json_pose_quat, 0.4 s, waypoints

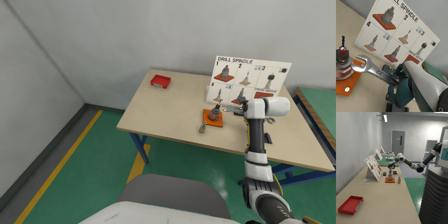R 537 -355 100, 4 0 -100, 96 -26 4, 9, tips 17 30 107, 18 62 108, 6 45 63, -10 43 56, -22 41 51. Base. Camera 75 7 628, 62 9 -78, 14 -99 0
{"arm": {"position": [0.537, -0.355, 0.100], "rotation": [0.014, 0.794, 0.607, 0.016], "gripper": 0.009, "thumb": [0.017, 0.030, 0.107], "index": [0.018, 0.062, 0.108], "middle": [0.006, 0.045, 0.063], "ring": [-0.010, 0.043, 0.056], "little": [-0.022, 0.041, 0.051]}, "base": [0.000, 0.000, 0.000]}

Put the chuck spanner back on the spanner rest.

{"arm": {"position": [0.485, -0.434, 0.098], "rotation": [0.014, 0.755, 0.656, 0.016], "gripper": 0.000, "thumb": [0.017, 0.037, 0.103], "index": [0.020, 0.053, 0.103], "ring": [-0.010, 0.044, 0.056], "little": [-0.021, 0.041, 0.052]}}
